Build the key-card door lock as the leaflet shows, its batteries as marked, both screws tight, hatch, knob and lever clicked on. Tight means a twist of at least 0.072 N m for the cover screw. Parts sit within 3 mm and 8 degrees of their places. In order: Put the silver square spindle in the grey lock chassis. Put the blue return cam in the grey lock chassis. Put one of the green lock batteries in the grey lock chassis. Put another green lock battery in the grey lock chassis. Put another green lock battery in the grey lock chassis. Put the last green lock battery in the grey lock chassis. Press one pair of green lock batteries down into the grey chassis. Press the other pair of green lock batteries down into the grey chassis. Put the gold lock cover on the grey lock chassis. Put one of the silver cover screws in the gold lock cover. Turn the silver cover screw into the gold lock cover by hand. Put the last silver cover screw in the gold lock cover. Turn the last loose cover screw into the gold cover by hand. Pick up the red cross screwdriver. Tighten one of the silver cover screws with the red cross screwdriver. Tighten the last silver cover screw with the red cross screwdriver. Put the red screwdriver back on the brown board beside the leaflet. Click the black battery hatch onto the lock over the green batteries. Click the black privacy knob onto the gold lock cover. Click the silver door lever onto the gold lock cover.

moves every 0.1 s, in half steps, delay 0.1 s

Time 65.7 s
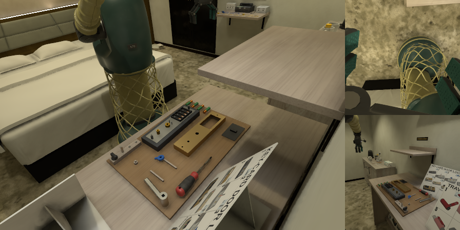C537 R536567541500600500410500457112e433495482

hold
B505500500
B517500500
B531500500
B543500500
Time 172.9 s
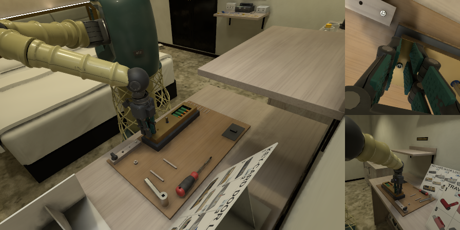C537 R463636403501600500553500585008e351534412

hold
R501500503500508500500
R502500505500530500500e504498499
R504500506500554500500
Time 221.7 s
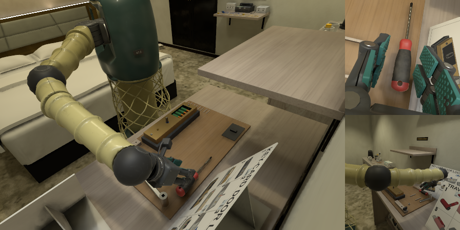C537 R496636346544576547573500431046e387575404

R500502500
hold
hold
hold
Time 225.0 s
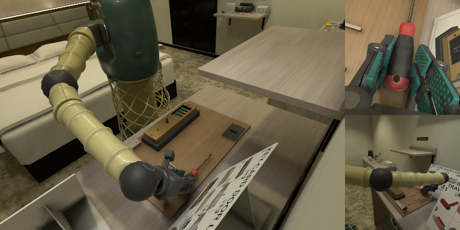C537 R497642344543576548575500434033e393579405

hold
R500474506497498501500
R499448515495494502500
R500426534486486503500
R503420556478478507500e459430496
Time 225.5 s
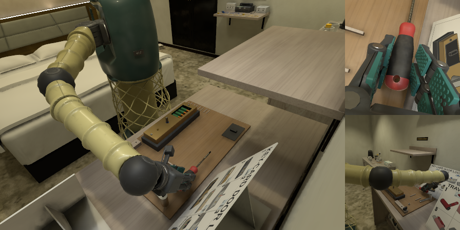C537 R497635346540578547577498436033e388571404

R504422576471470511500e458422500
R505430591465464513500e465418502
R506438600463460514500e475418506
R507446603460458515500e484422509
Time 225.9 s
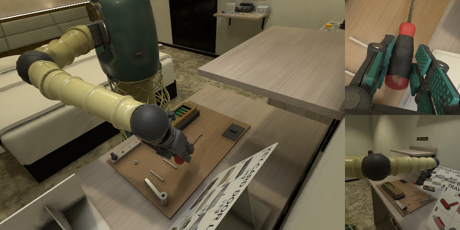C537 R498619364524591534590492458033e380553405

R509452605459458513500
R509450605460460511500
R508450607459460507500e494424517
R509448605459460502500e493430519
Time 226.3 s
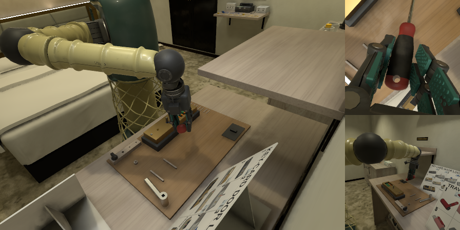C537 R500609387509599507599492490033e377536408

R511450606458460498500e494430521
R510448608459460496500e496434522
R510448608460460492500e494440521
R511448606462458488500e492444523
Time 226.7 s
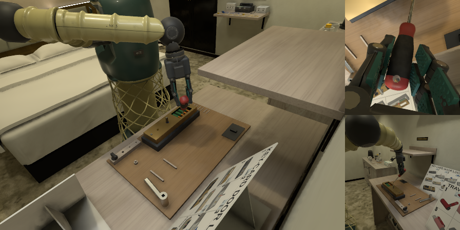C537 R502597410513597478597492523033e376521413

R511448606462458486500e492448523
R509452605463460484500e496454522
R511462604464460483500e500462519
R510476597464460483500e507472515
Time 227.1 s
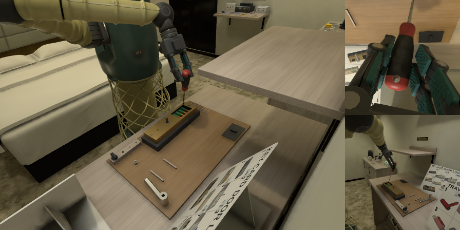C537 R504587434533584457584494554033e375510418

R507506581469466487500e519490505
R505534562478476490500e530512494
R506546532489488494500e527524489
R503540510e517522489
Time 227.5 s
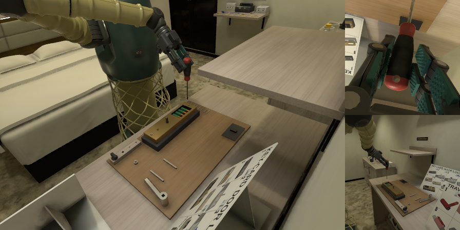C537 R506590450551570450570500572033e380511417

R500520500500498500500e508512496
R499506502e501504498
hold
hold
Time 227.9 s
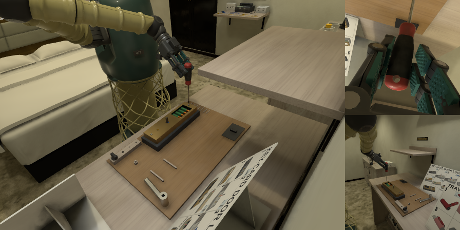C537 R506594450552570451569500572033e381513416

hold
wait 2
R502500501
hold
hold
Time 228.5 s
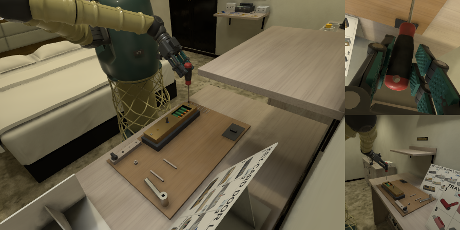C537 R506594450552570451569500572033e381513416

R500500500
hold
R499504502500502500500
R498510506500504500500
R497514508500506500500
R498514506
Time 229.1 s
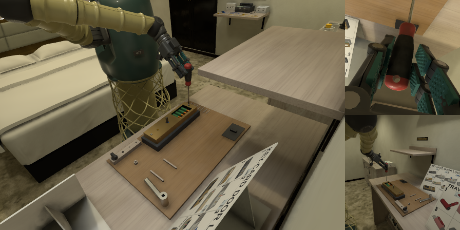C537 R506596451551570450570500571033e383513416

R499514504500502500500
R497516501
R500518500501510503500e523512496
R504518499503526503500e552506502
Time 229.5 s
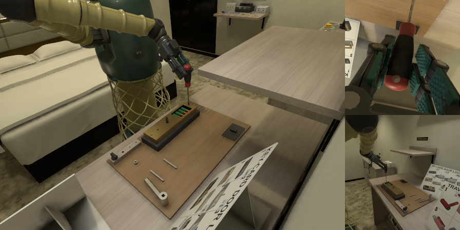C537 R505597452551568448572500569033e386514416

R508518501503540503500e579494512
R509518503503548503500e591496514
R508518503504550501500e592500516
R508518501506552502500e586504516
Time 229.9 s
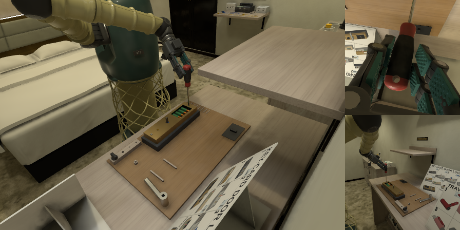C537 R506597452533568434589501545033e403511420

R507518498506552500500e579508518
R509518499504552499500e574504520
R507518498504548499500e567476537
R507516498506544500500e559448553
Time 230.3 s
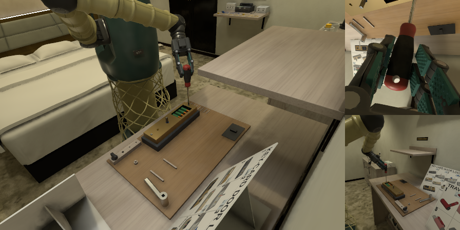C537 R508597452506568427600500509033e420507427

R505516498504532499500e541456545
R503516497504514499500e518484519
R499514496504498499500
R495508496504484499500
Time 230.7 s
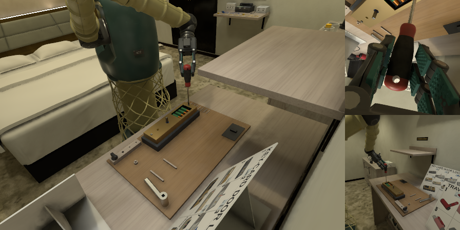C537 R509597452493568427600501491032e425500434

R496500494504480499500
R497486490e466496488
R497480490
R499486496
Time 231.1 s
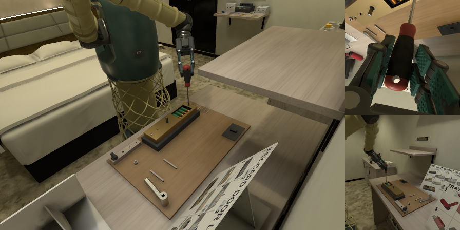C537 R508595451500570429600500500032e419499432

hold
hold
hold
hold
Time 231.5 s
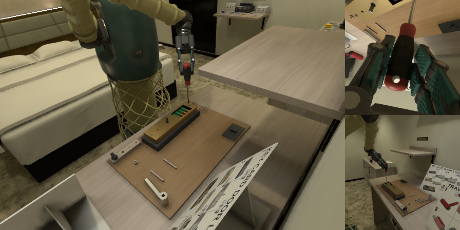C537 R508594451500570428600500500032e419498432

R497494501500488500500
R498488499500476500500
R496488499501460498500e439498480
R494494498500446500500e417508470
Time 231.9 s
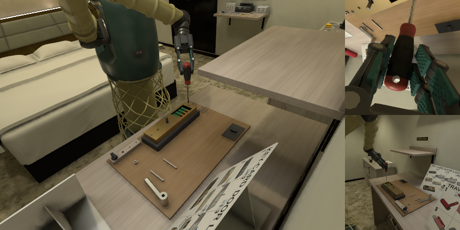C537 R508593451509570429599500513032e412497430

R493500495500440500500
R492504497501442498500e402518466
R496506501501454498500e422524470
R497510501502470501500
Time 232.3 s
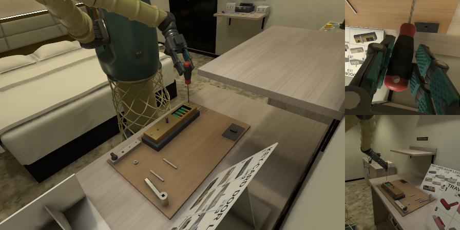C537 R506593450538570439585500552032e393501424

R500508500502484501500
R502502501500494500500
R499500502
hold
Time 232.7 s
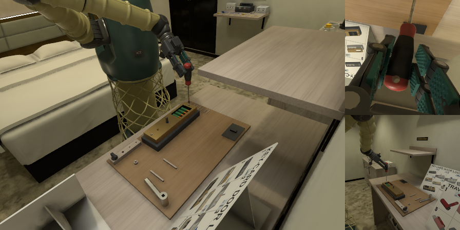C537 R506594450543570443579500561032e390502423

hold
hold
R501508504500502500500
R501518509500504500500
R502522507
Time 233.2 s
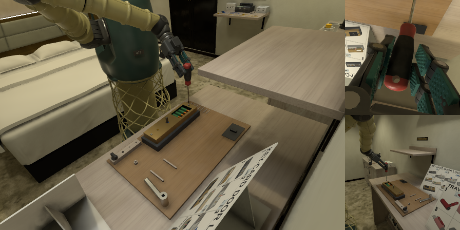C537 R506595451543570443580500560032e392502423

R501518503500504500500e517514495
R501510503500516500500e532508501
R504508501500530500500e554500509
R508508503502540501500e570494517
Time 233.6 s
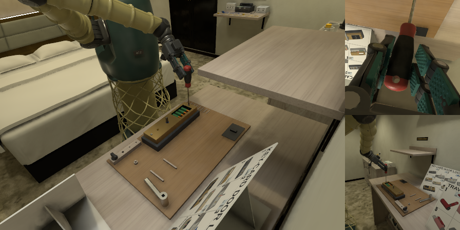C537 R506598452538569439585500553032e400503424

R508508503502546501500e576496519
R506508502503548499500e572504518
R506508500503548499500e568508518
R506508500503548499500e564510517
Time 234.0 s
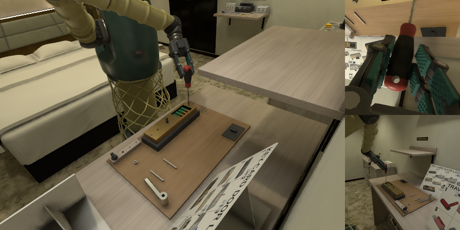C537 R507598452515570430598501522032e415502428

R506508500501548498500e558512515
R506508500501544498500e550510514
R504508499501538496500e541496521
R503508499501524496500e524490517
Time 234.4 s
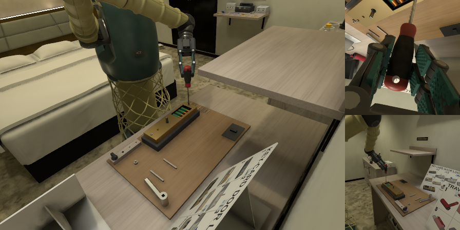C537 R509598452492569428599501490032e427502433

R501508498501508496500e506494506
R499504497501492496500e488480509
R497496497503482497500
R498484495501486498500
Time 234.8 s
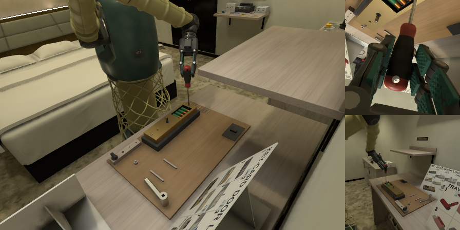C537 R509598452491570429599501488032e425498435

R498474493
R498480495
hold
hold
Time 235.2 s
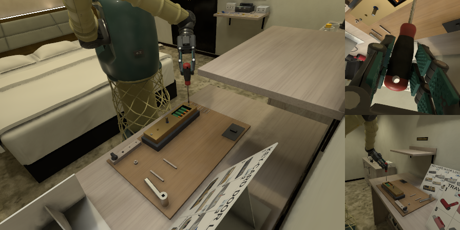C537 R508594451495570429600500492032e422495435

hold
R493480491500498500500
R479460475e451482493
R454456449500498500500e418486481
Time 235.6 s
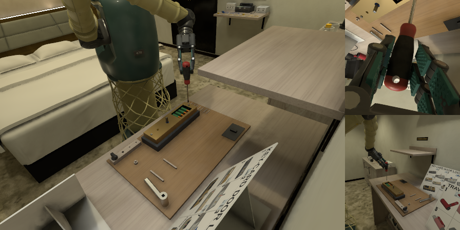C537 R506590448495570429600500493032e417493435

R434466425500498500500e391490473
R423480413500496500500e379498471
R421490412500496500500e380506474
R421496412499496502500e381514476
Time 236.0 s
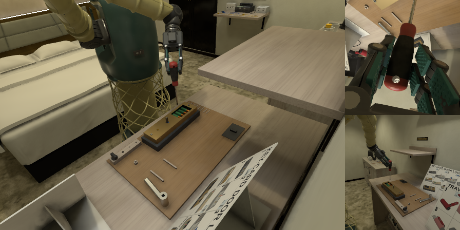C537 R490585430498570429600500496032e391493429

R421500412497496501500e382518480
R423506414498496499500e388522485
R425510420e393526489
R436520430500498500500e412530489
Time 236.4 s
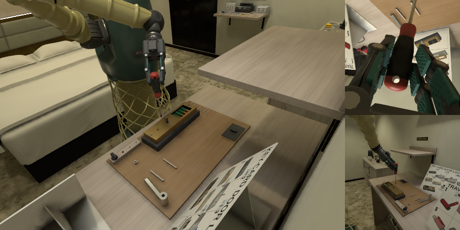C537 R473586411499570428600500499032e366498425

R447530440499498502500e431532490
R469536463499498502500e465528490
R488534487
R500520500
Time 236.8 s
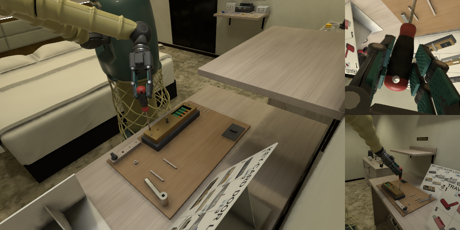C537 R465593403500570428600500501032e357504423

hold
R502500501
R500500500
hold
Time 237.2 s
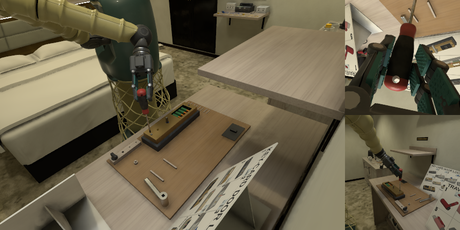C537 R465594403500570428600501500032e358504423

R502508505500496500500
R503518510500492500500
R502522507
R504518501500502500500
